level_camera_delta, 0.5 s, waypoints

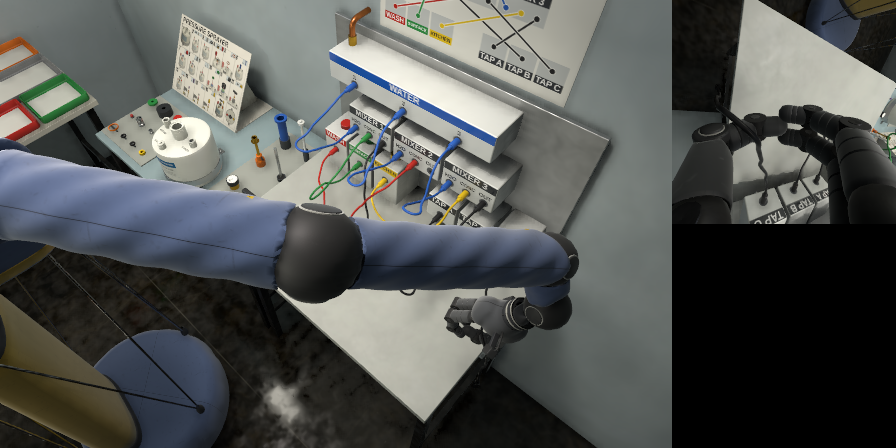R 216 1005 452, -38 89 26, -76 -46 46, 0, tips 0 -8 157, 15 3 159, -15 3 159. Base. Camera 1961, -5 80 60, 100 6 0

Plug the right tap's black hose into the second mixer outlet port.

R496496494499501500500t500504498i500496498m500496498 B500500500
